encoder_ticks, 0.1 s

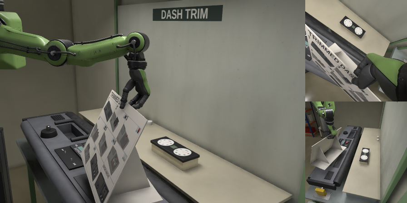R joints 73 16 31 -105 -46, 622 -352 1224, -54 -37 -76, 67 36 -65, 0, tips 16 37 124, 21 50 125, 6 49 123, -12 45 121. Torso joints 921. Base. Camera 696 -1280 1505, 2 96 -27, 100 -2 1
2880,2226,2403,851,1526,0,16,37,124,21,50,125,6,49,123,-12,45,121,921,0,0,2048

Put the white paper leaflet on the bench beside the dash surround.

2864,2209,2434,863,1454,0,17,71,106,19,28,114,5,43,120,-11,42,119,921,0,0,2048
